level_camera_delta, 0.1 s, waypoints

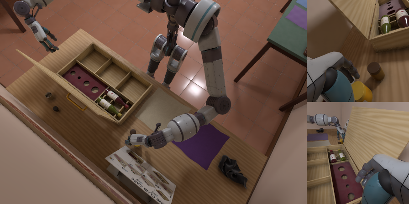R -571 1113 888, 41 91 10, 23 0 -97, 60, tips 21 18 153, 30 98 155, 6 98 155. L 1 1317 281, 0 100 0, 100 0 -8, 71, tips 21 -12 153, 30 -103 155, 6 -104 155. Base. Camera 2197, 7 91 40, 100 -8 0

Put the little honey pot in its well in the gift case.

R500500500t500500500i500500500m500499500 L499511501500499500499t500500500i500499500m500499500 B499500500
